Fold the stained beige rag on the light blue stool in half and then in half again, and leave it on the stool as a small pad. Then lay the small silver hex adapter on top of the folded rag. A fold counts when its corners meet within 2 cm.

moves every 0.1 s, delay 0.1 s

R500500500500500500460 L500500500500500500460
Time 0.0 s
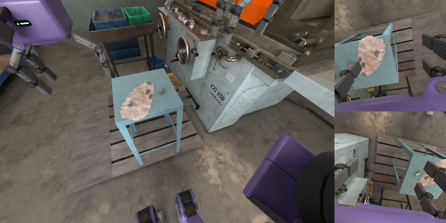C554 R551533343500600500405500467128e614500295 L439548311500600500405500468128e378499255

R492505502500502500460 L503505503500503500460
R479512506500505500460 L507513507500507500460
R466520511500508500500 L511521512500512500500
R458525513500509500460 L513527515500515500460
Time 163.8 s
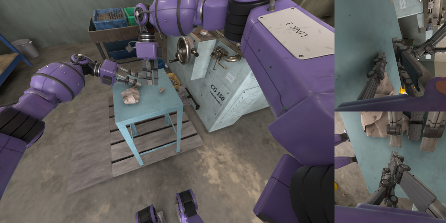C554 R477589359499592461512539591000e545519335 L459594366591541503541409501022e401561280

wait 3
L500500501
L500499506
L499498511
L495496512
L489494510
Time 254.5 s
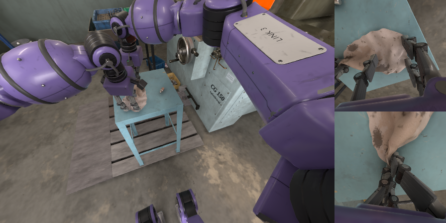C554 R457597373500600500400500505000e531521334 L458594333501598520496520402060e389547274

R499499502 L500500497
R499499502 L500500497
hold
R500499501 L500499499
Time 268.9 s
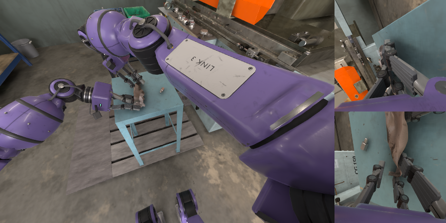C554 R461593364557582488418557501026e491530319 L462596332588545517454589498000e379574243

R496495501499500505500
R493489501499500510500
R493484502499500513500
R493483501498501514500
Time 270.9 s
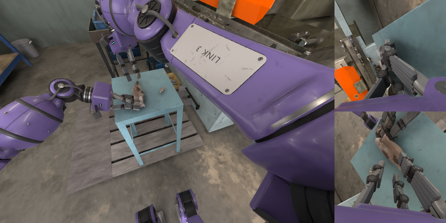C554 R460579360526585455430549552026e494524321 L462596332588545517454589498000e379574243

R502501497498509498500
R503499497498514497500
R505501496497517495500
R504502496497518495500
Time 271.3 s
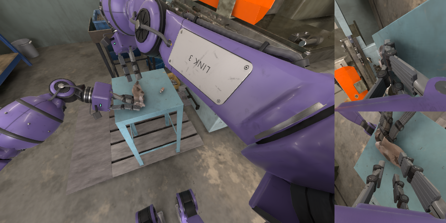C554 R461579359521582447444555562026e495524322 L462596332588545517454589498000e379574243

R503504497497518495500
R503503497497517495500
R504504496496517495500
R504504496497517495500
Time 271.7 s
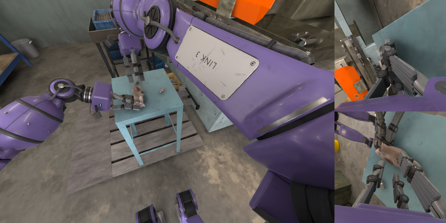C554 R463581357512578439467562572026e501524325 L462596332588545517454589498000e379574243

R503505496497517495500
R503504496497517495500
R503504497497515496500e522494508
R503503498498512497500e521496508
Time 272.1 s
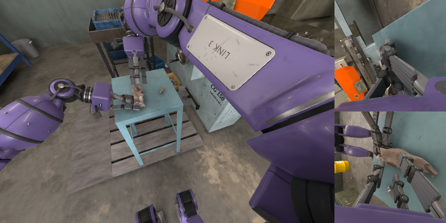C554 R464583355503575434488566574026e509519328 L462596332588545517454589498000e379574243

R502502499499507498500
hold
R499500500500501500500
R500500500
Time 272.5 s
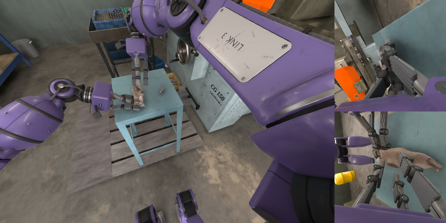C554 R464584355499574433496567574026e513519330 L462596332588545517454589498000e379574243

hold
R500500500500500500474
R498503498500497500500
R495508496500492500500e489516497
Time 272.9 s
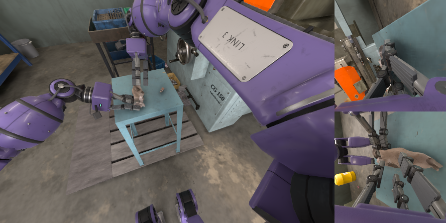C554 R464584355500574433495567574026e512519329 L462596332588545517454589498000e379574243

R494511496500490500500e484521495
R495512496500491500500e481518494
R497512497500493500500
R498512498 L500500500
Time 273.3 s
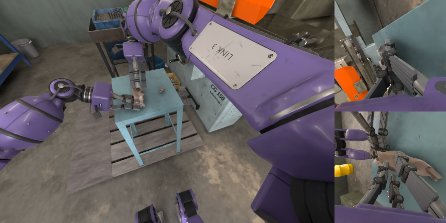C554 R462588353508574433486567573000e505527327 L462596332588545517454589498000e379574243

R499512499
R499512500
R500511500
R500509500
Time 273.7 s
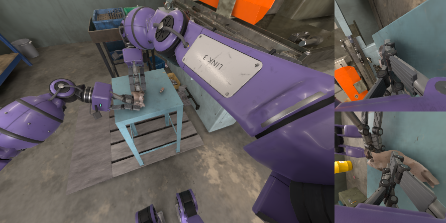C554 R462594353509574433485567572000e503532326 L462596332588545517454589498000e379574243

R500508500
R500509500
R500506500
hold
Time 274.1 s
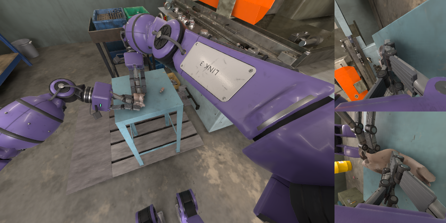C554 R462597353509574433485567572000e502535325 L462596332588545517454589498000e379574243

hold
L500500500499500499500
L500498501495500498500
L499496501490499497500
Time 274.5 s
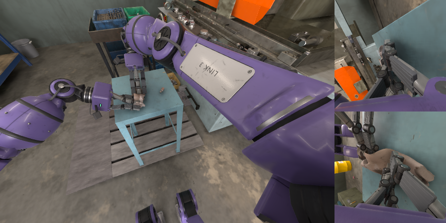C554 R462597353509574433485567572000e502535325 L462596332588545516455589497000e379574244

L499495502487499495500
L500494503485499494500
L500493503483499494500
L499493503483498495500
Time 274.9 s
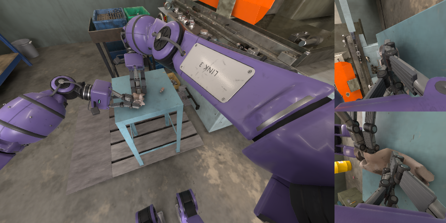C554 R462597353509574433485567573000e502535325 L462593333591540509462590478000e381573248

L499493502483497495500
L499493503484495495500
L499493504484494495500e498495502
L499493504484493495500
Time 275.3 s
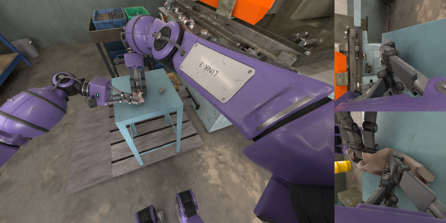C554 R462597353509574433485567573000e503535325 L462590334594535504471584453000e381572251

L499492504485493495500
L499492505485493495500
L499493505484493495500
L499494506484493496500
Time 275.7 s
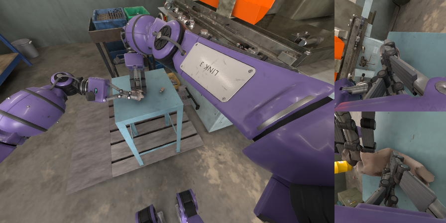C554 R462597353509574433485567572000e503534325 L461586337596528507485569430000e381571251

L498494506484494496500
L498494507484494496500
L499495507484493496500
L499496508484493496500
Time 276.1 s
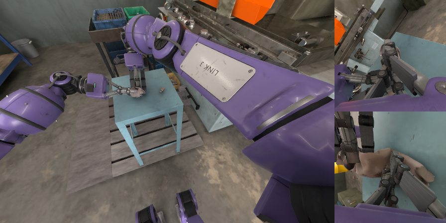C554 R462597353509574433485567573000e503534325 L460584339596525509494553415000e381569252

L498496508484494496500
L498497508484494496500
L499498508484494496500
R500499501 L499498508485494496500e498493502
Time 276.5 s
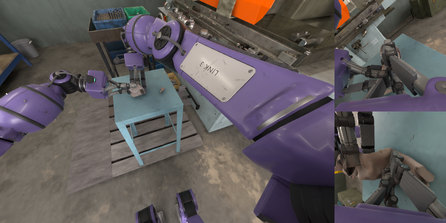C554 R462597353509574433485567573000e503534326 L460583343597521513507528404000e381568253

R501494505503501502500 L499498507488495497500e498493502
R502489509506502505500 L498498505491496498500
R503484511507502507500 L500499502495498499500
R503484511508502507500
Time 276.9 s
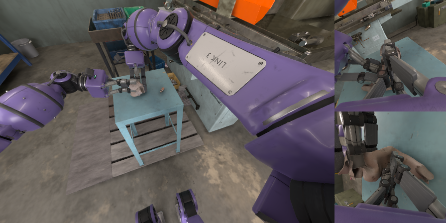C554 R463594355504578437483562576000e510524329 L459582345597520516513514402000e380566254

R502485515509502506500
R503487518510502504500
R503492518510501503500 L499500500
R503495515508500502500
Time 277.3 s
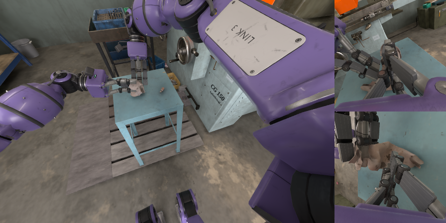C554 R464588363496587450481548586000e518514331 L459582345597520516513513402000e380566254

R502497509505500500500
hold
hold
hold
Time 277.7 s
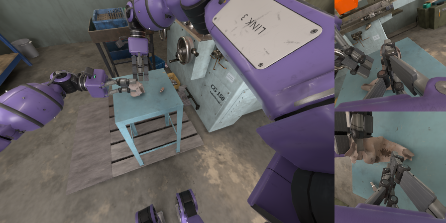C554 R464587365496589454481544588000e519512330 L459582345597520516513513402000e380566254

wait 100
R498501503505500499500
R495501507511500498500
R494501509515500498500e505481498
R494502509515500497500
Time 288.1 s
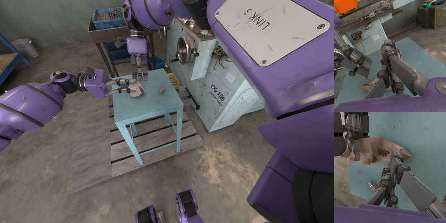C554 R463588367498593464482535592000e520506330 L459582345597520516513513402000e380566254

R495503507512499498500 L501500500
R496504505507499499500
R497507502503500499500
R496509501
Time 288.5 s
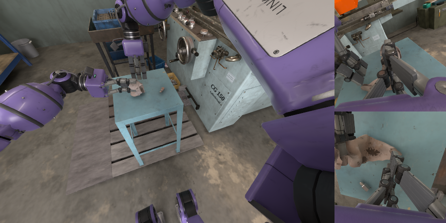C554 R461589370501598478481522596000e519503329 L459581345597520516513514402000e380566254

R495509501
R494507501
R494507500
R494506500
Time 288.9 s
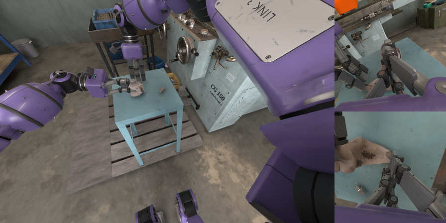C554 R459592370501598478482522596000e516507329 L459582345597520516513513402000e380566254

R497504500
hold
hold
hold
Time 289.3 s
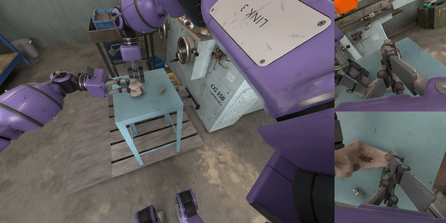C554 R458594370501598478482522596000e515508329 L459581345597520516513513402000e380566254

hold
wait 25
R499502500503500500500
R498504499505500500500
R498504498506500501500e509494502
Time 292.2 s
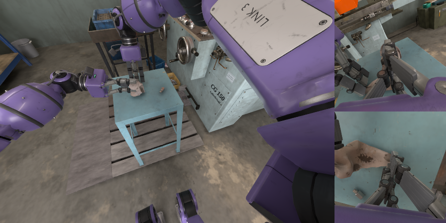C554 R457595370501598481482519597000e516506328 L459582345597520516513513402000e380566253

R499504498506500501500e510494502
R499504498505500500500e506496501
R499503499504500500500e503496500
R500503499e501496499
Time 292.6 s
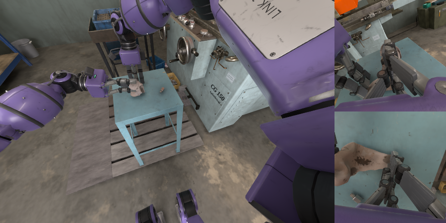C554 R457597369501599489482511598000e519504329 L459582345597520516513514402000e380566254

Re501499500
hold
hold
hold
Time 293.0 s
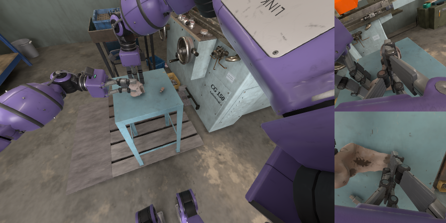C554 R457597369500599490482510598000e519504329 L459582345597520516513513402000e380566254

hold
hold
R500496501499500500500
R500492501497500500500
R500489501496500500500
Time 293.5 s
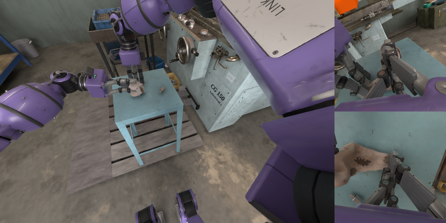C554 R457595370500599488482512598000e519504329 L459582345597520516513513402000e380566254

R501490501495500500500
R504491502493500500500
R508492501491500499500
R512490501489500499500
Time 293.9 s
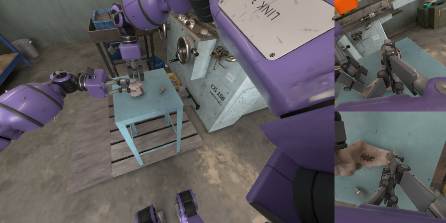C554 R459591370501598478482522596000e518507329 L459582345597520516513513402000e380566254

R514489501487500499500
R512491501488500500500
R508494500492500500500
R504496499496500499500
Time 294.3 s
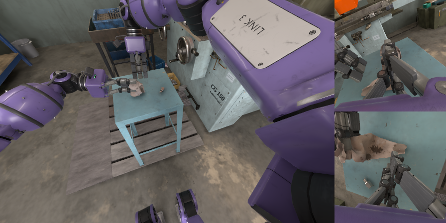C554 R464587370501593463482537591000e517513330 L459582345597520516513513402000e380566253

hold
R500500500
R501501501500500500500
hold
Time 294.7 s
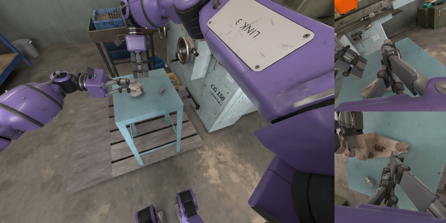C554 R464586370502592461482538591000e516514330 L459582345597520516513513402000e380566254

hold
hold
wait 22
R504498505502501504500 L498500503495497499500
R508497510505502509500 L497500505490493498500
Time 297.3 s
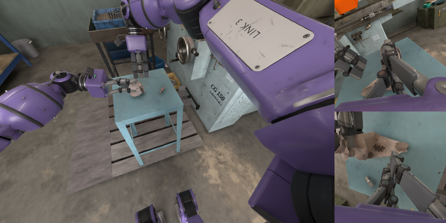C554 R465586371500593462482537591000e518513331 L459582346597520517515510402000e380566253

R511496513507503513500 L497500506487491497500
R512496514508503514500 L497500507486490497500
R512496515508503515500e545484501 L496500508485490496500
R512497513508503515500e543487500 L496501508485490496500
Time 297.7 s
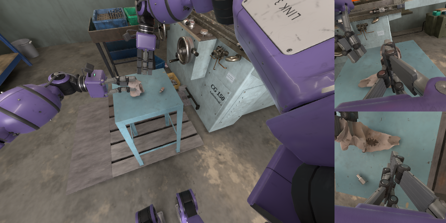C554 R470584378476594475479520596000e537506332 L457582349594520527531486406000e378563251

R509499509507502512500e536493499 L497502508484490496500
R505498506505501509500e526498499 L497501508484490496500
R502500502502501505500 L496503508484491496500
R501500501 L496503508484492496500
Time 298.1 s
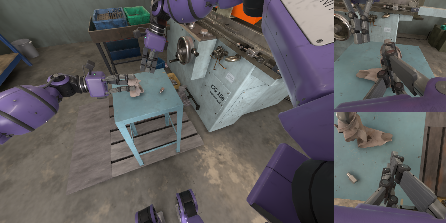C554 R472584380466592481479512597000e549504332 L456583352591522535541465416000e376561250

L498505507483492496500
L498505507483492496500
L498504507484492496500
L498505507484492496500
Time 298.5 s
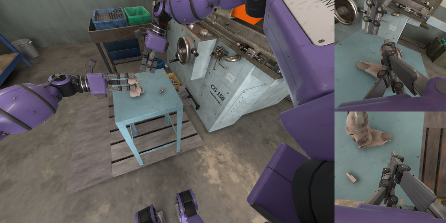C554 R472585380465592481479512597000e549505332 L455585356588525539547442433000e376557252

L498506506483492496500
L499506506483492496500
L499507506484492496500
L499507505484492496500
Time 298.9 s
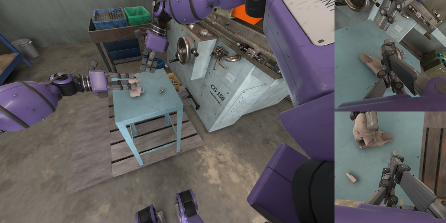C554 R472585380466592481479512597000e549505332 L455588358585530543549425456000e375553253

L498508505483492496500
L499508504483492496500
L499508504484492496500
L499508503484492497500
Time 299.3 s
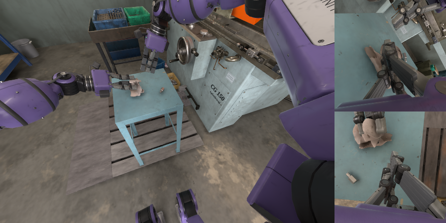C554 R472585380466592481479512597000e549505332 L454592360582536545547413486000e376549256

L499506503487493497500e500485506
L500504502490495498500e501489506
L500503501e501495503
hold
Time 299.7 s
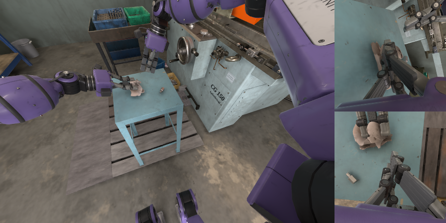C554 R472584380466592481479512597000e549504332 L454593361580540545545411499000e376545258

L500500500500500500500
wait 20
L500499500500500500512
hold
L500498500
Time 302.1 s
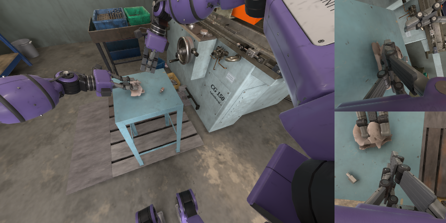C554 R472585380465592481479512597000e549505332 L454593361580540545545411500000e376545258

L500498499
hold
hold
hold
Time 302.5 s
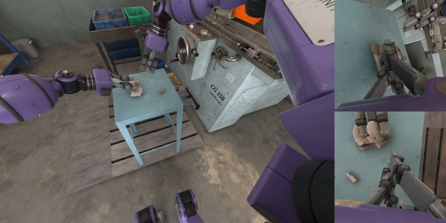C554 R472585380465592481479512597000e549505332 L454593361580540545545411500000e376544258

hold
hold
hold
hold
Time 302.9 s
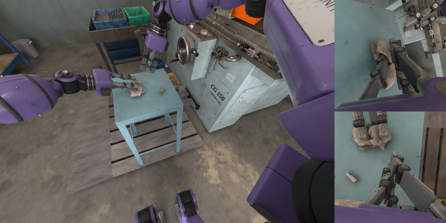C554 R472585380465592481479512597000e549505332 L454593361580540545545411499012e376544258

hold
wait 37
L500498500503500501500
L500496500507500503500
L500495499510500505500
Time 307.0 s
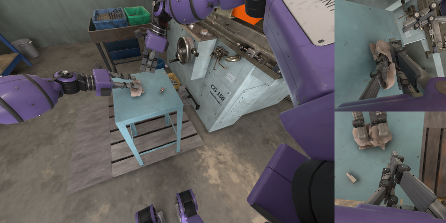C554 R472585380465592481479512597000e549505332 L454591361579539548548412493012e375544257

L500495499511500505500
L500496500509500504500
L501497500506500503500
L500498500504500501500
